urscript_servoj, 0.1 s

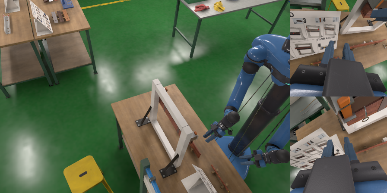R joints -31 34 106 -26 -102 41, 633 2 1236, 68 -9 -73, -34 -92 -20, 28. L joints 23 18 129 49 -104 -18, 552 235 1245, 65 -52 -55, -52 -84 17, 25. Torso joints 793. Base. Camera 1383 372 2521, -35 -53 -77, -85 52 3
servoj([-0.5360, 0.5990, 1.8504, -0.4539, -1.7885, 0.7166]) # right
rq_move(178) # right
servoj([0.3940, 0.3111, 2.2476, 0.8522, -1.8074, -0.3110]) # left
rq_move(187) # left
set_torso([0.793])
set_base([0.000, 0.000, 0.0000])

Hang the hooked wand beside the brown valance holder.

servoj([-0.5938, 0.5537, 1.8100, -0.4655, -1.7619, 0.9462]) # right
